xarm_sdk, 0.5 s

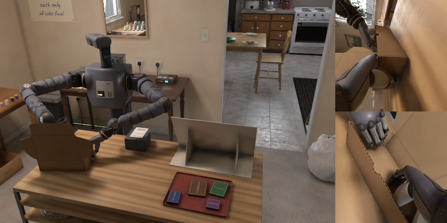R 612 -84 16, 4 2 -100, 76 64 4, 30, tips 13 30 121, 20 75 125, 4 75 125, -12 78 122, -28 80 109. L 610 96 24, 62 -2 -78, -10 99 -10, 6, tips 22 -41 125, 20 -61 124, 4 -62 124, -12 -63 121, -27 -67 109. Base. Camera 1845 807 945, -88 -20 -43, -21 98 -3
right.set_servo_cartesian([611.9, -83.8, 15.6, 177.7, 0.5, 130.2])
right.set_gripper_position(262)
right.move_thumb(13.1, 30.5, 121.2)
right.move_index(19.8, 75.2, 124.5)
right.move_middle(3.6, 75.0, 124.5)
right.move_ring(-12.3, 78.2, 121.9)
right.move_little(-27.5, 80.2, 109.4)
left.set_servo_cartesian([609.7, 95.5, 24.2, -172.4, 37.8, -169.5])
left.set_gripper_position(54)
left.move_thumb(21.8, -40.7, 124.8)
left.move_index(20.5, -61.3, 124.0)
left.move_middle(4.2, -62.2, 123.7)
left.move_ring(-11.9, -63.4, 121.0)
left.move_little(-26.9, -66.5, 108.6)
base.move(0.0, 0.0, 0.0)

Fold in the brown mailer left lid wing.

right.set_servo_cartesian([607.2, -85.6, -7.7, 179.9, -0.1, 130.5])
right.set_gripper_position(392)
right.move_thumb(14.7, 17.6, 124.2)
right.move_index(21.0, 76.4, 125.0)
right.move_middle(3.8, 76.9, 125.5)
right.move_ring(-12.4, 78.0, 121.8)
right.move_little(-27.5, 80.1, 109.5)
left.set_servo_cartesian([611.7, 92.9, 1.4, -172.9, 40.0, -170.3])
left.set_gripper_position(303)
left.move_thumb(16.3, -21.5, 123.9)
left.move_index(20.4, -73.6, 125.1)
left.move_middle(4.2, -72.9, 124.7)
left.move_ring(-11.9, -73.3, 120.9)
left.move_little(-26.9, -76.2, 108.6)
